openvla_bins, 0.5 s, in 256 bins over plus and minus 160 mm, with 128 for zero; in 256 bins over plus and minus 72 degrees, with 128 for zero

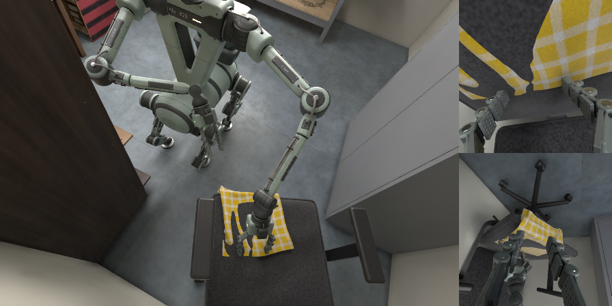R -60 -18 941, 27 88 39, 83 -41 37, 40. L 90 362 846, -9 87 48, 99 1 17, 93. Camera 1373, 14 -49 -86

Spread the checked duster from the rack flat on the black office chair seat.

85 106 96 130 132 137 87 143 175 103 118 131 131 205
